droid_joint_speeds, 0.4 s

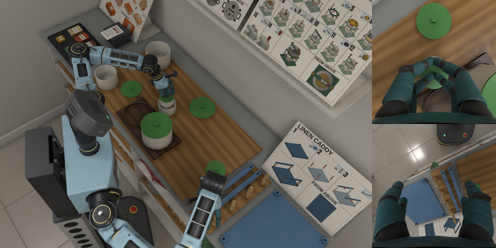R joints 101 61 -80 112 -77 107 143, 420 -249 275, 0 0 -100, 0 100 0, 112, tips 19 -66 131, 19 66 131, -19 66 131, -19 -66 131. L joints 78 101 -82 124 -96 62 -77, 426 404 148, 40 -8 -91, -19 -98 0, 0, tips 19 3 130, 19 -6 131, -19 -7 131, -19 8 131. Torso joints 679. Base. Camera 189 -650 1492, 17 53 -83, 97 -25 4

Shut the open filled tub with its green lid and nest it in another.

[0.00, 0.00, 0.00, 0.00, 0.00, 0.00, 0.00, 0.00, 0.000, 0.000, 0.000, 0.000, 0.000, 0.000, 0.000, 0.000, 0.000, 0.000, 0.000, 0.000, -0.05, -0.02, -0.05, -0.03, -0.05, -0.08, 0.00, 1.00, 0.000, 0.000, 0.000, 0.000, 0.000, 0.000, 0.000, 0.000, 0.000, 0.000, 0.000, 0.000, 0.000, 0.000, 0.000, 0.000]
